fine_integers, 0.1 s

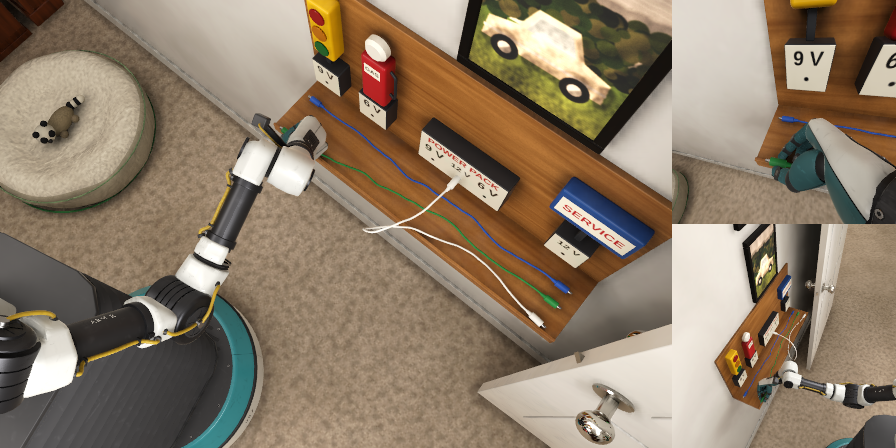R 612 -226 15, 12 61 -78, 95 -31 -9, 2, tips 16 34 125, 16 59 126, 6 43 72, -10 41 63, -22 40 57. Base. Camera 177 -639 1105, 25 20 -95, 44 -90 -7
61204,-22585,1485,-21335,-14907,-6541,181,1623,3406,12489,1577,5856,12554,644,4320,7171,-983,4085,6340,-2171,3967,5730,0,0,0

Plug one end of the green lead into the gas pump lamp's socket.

61162,-22483,1406,-21336,-14883,-6498,29,1623,4407,12189,1627,5256,12354,643,4310,7077,-990,4091,6298,-2119,3973,5674,7,-18,0
